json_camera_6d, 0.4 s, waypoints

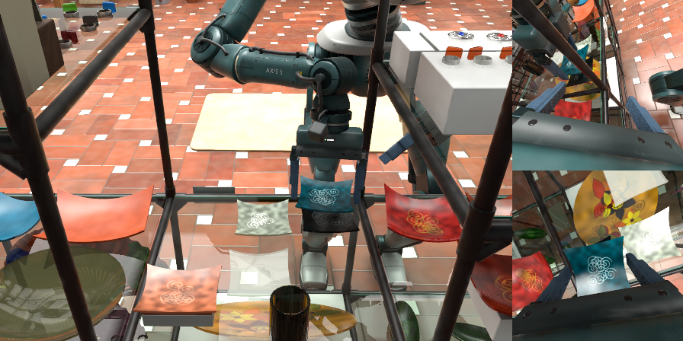R 124 42 825, -2 95 32, -99 -7 14, 99. L 262 -30 902, -76 64 9, 16 5 99, 110. Camera 538, -1 -85 -53
{"right": {"position": [0.124, 0.042, 0.825], "rotation": [-0.154, 0.309, -0.938, -0.988, -0.066, 0.141], "gripper": 0.099}, "left": {"position": [0.262, -0.030, 0.902], "rotation": [-0.628, -0.765, 0.143, 0.162, 0.051, 0.985], "gripper": 0.110}}

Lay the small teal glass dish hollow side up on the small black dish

{"right": {"position": [0.133, 0.054, 0.835], "rotation": [-0.090, 0.312, -0.946, -0.996, -0.033, 0.084], "gripper": 0.093}, "left": {"position": [0.261, -0.025, 0.901], "rotation": [-0.641, -0.767, 0.040, 0.085, -0.018, 0.996], "gripper": 0.110}}
